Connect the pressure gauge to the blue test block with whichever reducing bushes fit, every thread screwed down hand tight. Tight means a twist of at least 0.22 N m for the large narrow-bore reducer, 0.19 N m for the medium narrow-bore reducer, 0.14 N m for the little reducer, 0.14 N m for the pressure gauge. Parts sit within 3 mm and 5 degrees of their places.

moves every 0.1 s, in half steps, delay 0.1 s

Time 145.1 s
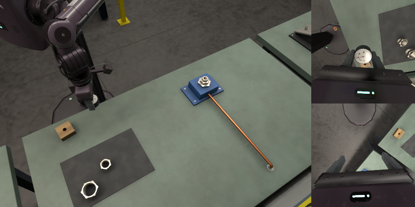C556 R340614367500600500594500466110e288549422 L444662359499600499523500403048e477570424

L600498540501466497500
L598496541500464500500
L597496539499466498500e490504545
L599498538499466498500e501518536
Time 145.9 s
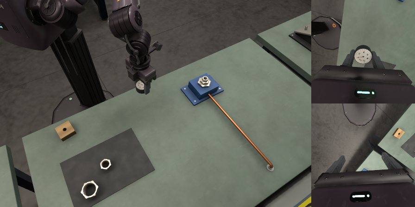C556 R340615367500600500594500466110e288549422 L489663376499600500570501429048e472571446

L597496539499466498500
L599498538501466497500
L599498538502464499500e509498475
L599498538500464500500e512500470
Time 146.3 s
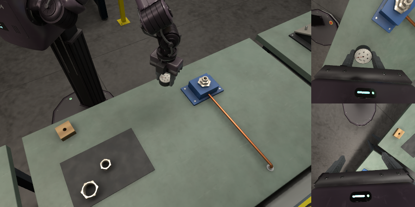C556 R340614367500600500594500466110e288549422 L512663385500600500587500450048e473571445

L599498538499466498500
L599498538499466498500
L595498538499464498500
L587502536501464497500
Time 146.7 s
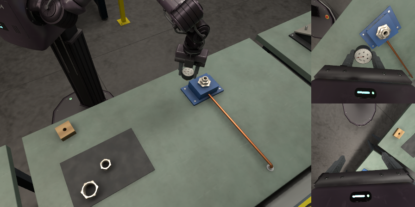C556 R340615367500600500594500466110e288549422 L534663393499600500597501475048e476573438

L572508530501470497500
L553512520500478500500
L534512515500488500500
L516512509499496498500
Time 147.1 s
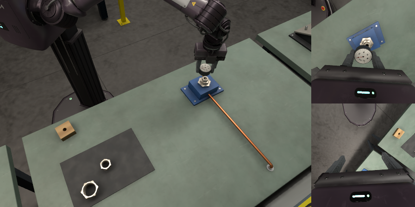C556 R340615367500600500594500466110e288549422 L551665399499600500600501498048e481579428

L504510505499498498500
hold
hold
hold
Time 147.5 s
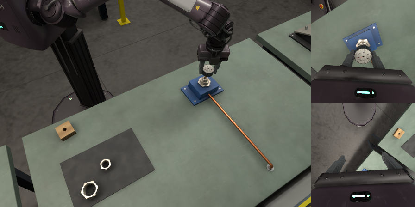C556 R340615367500600500594500466110e288549422 L554667400500600500600500501048e482582427

L497504503
L497508503
L497508503
L497508503
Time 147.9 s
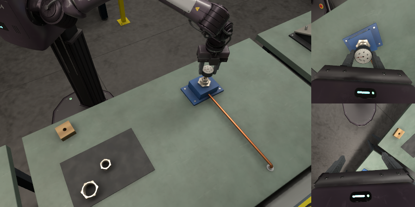C556 R340615367500600500594500466110e288549422 L553668400500600500600500501048e483582427

L499508503
L499506503
L499506503
L499506503
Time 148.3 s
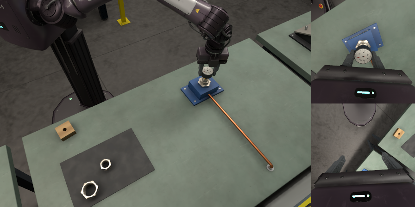C556 R340615367500600500594500466110e288549422 L553670400500600500600500501048e483583427

L497504503
L497502503
hold
hold
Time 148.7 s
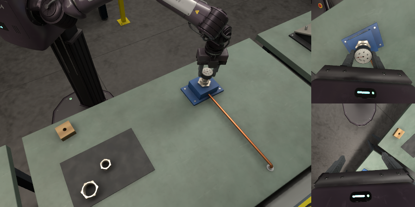C556 R340615367500600500594500466110e288549422 L553672400500600500600500501048e483584428

hold
L497500503500544500500
L497500503500586500500
L497500503500600500500
L499500503500600500500
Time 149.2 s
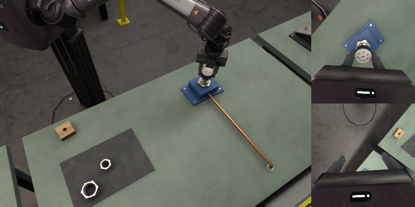C556 R340615367500600500594500466110e288549422 L553672400500600499597500478048e482582427

L499500503500600500500
L499500503500600500500
L499500503500600500500
L499500503500600500500
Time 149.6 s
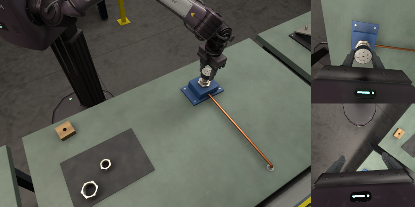C556 R340615367500600500594500466110e288549422 L553672400500600500546500411048e480577423

L499500503500600500500
L499500503500600500500
L499500503500600500500
L499500503500600500500
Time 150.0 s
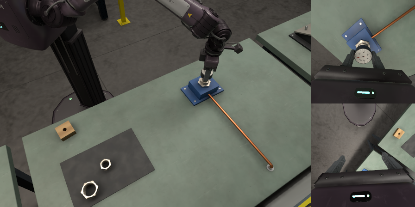C556 R340615367500600500594500466110e288549422 L553672401500600500470500405048e478573419

L499500503500600500500
L499500503500598500500
L499500503500598500500
L499500503500600500500
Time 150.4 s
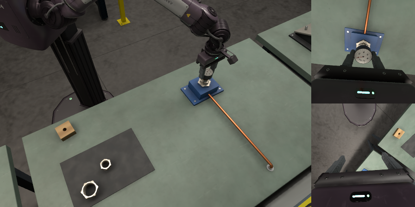C556 R340615367500600500594500466110e288549422 L553672401500600500412500453048e476570415

L499500503500600500500
L499500503500592500500
L498500501500556500500
L498500501500518500500
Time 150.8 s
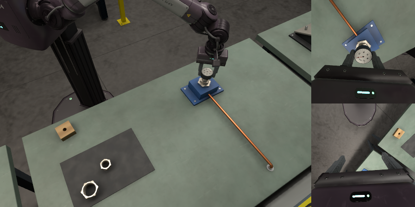C556 R340615367500600500594500466110e288549422 L553672401500600500403500526048e476571410

hold
hold
L498500501500498500510
hold
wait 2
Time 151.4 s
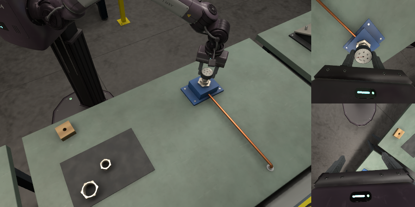C556 R340615367500600500594500466110e288549422 L554672401500600500406500534048e476571409

hold
L500498504
L500498504500476500500
L499496503500434500500
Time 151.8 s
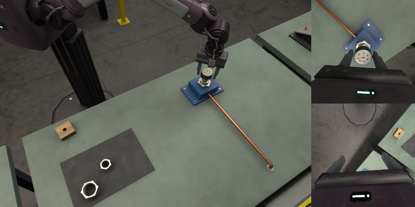C556 R340615367500600500594500466110e288549422 L553672400500600500406500534058e476571409

L499496503499404498500
L499496503499396498500
L499498503500398500500
L499498503500398500500
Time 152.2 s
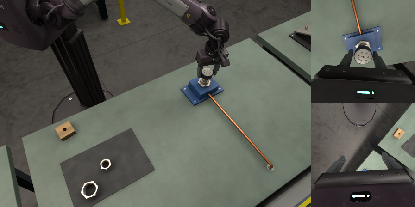C556 R340615367500600500594500466110e288549422 L553672401500600500405500470058e476570413

L499498503500396500500
L499496503500396500500
L499496503500396500500
L497498503500398500500
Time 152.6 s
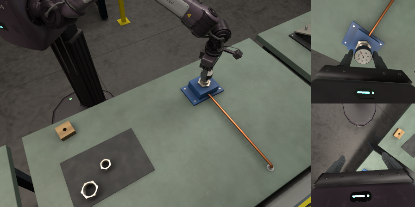C556 R340615367500600500594500466110e288549422 L554672401500600500455500411058e478572418

L499498503502398499500
L498496501502396499500
L498498501500396500500
L499498503500398500500
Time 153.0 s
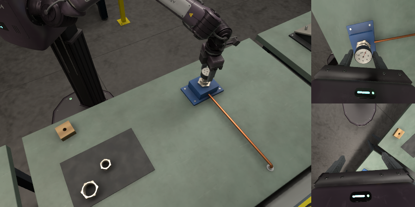C556 R340615367500600500594500466110e288549422 L553671401500600500524500403058e479575422

L499500503500398500500
L497500503500398500500
L497498503500396500500
L499498503500396500500
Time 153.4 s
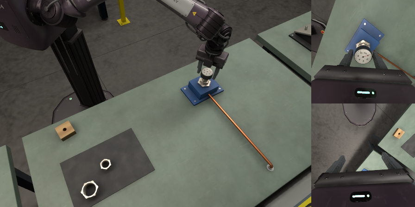C556 R340615367500600500594500466110e288549422 L554672401500600500586500450058e482580426

L499498503500398500500
L498498501500398500500
L496498501500396500500e506512493
L497500503500396500500e501500491
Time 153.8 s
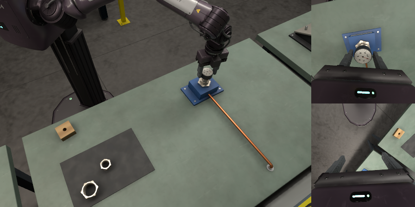C556 R340615367500600500594500466110e288549422 L554671401500600500593500537058e484586429

L498498505500396500500e502502493
L498498501500396500500e503504490
L498498501500398500500e503502490
L499498503500396500500e501506497
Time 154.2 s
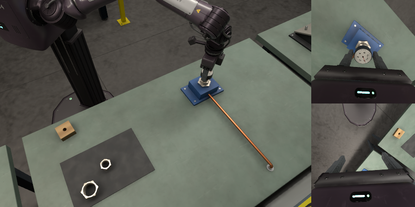C556 R340615367500600500594500466110e288549422 L553671401500600500546500589058e484586428

L499498503500420500500
L499498503500464500500
hold
L497498503
